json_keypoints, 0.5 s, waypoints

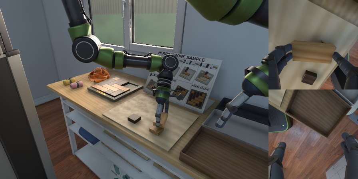R 659 -69 1012, 0 0 -100, 100 0 0, 126, tips 0 -75 146, 12 74 147, -12 74 147. L 465 197 845, 1 1 -100, -33 -95 -1, 90, tips 0 53 145, 12 -54 147, -12 -55 147. Base. Camera 384 -430 1269, -6 91 -42, 100 6 -1
{"right": {"points": [659.5, -69.1, 1132.4, 586.0, -69.3, 1012.6, 732.1, -69.2, 1012.1], "thumb": [0.0, -74.9, 145.6], "index": [11.5, 73.6, 146.7], "middle": [-11.5, 73.6, 146.7]}, "left": {"points": [464.0, 196.0, 965.5, 446.8, 145.0, 844.8, 482.9, 249.4, 846.1], "thumb": [0.0, 53.0, 145.3], "index": [11.5, -54.5, 146.6], "middle": [-11.5, -54.6, 146.7]}, "base": [0.0, 0.0, 0.000]}

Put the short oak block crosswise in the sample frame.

{"right": {"points": [659.5, -69.2, 1132.4, 586.0, -69.4, 1012.6, 732.1, -69.4, 1012.1]}, "left": {"points": [416.8, 300.8, 966.0, 429.7, 259.0, 844.4, 400.8, 349.9, 847.6], "thumb": [0.0, 41.1, 145.5], "index": [11.5, -43.6, 147.5], "middle": [-11.5, -44.6, 147.6]}, "base": [0.0, -0.1, 0.000]}
